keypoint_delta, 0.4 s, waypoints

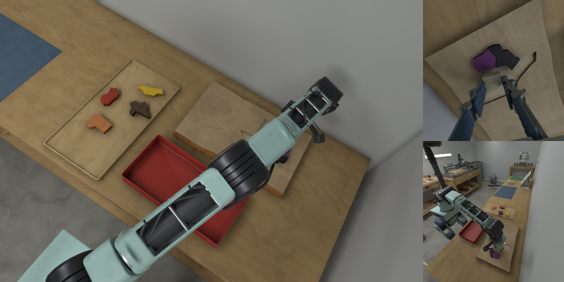R 331 934 539, -12 99 10, -66 -1 -75, 35. Base. Camera 1015, 11 87 48, 99 -12 0

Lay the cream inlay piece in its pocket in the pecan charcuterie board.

R502502500477500474523500526 B499500500
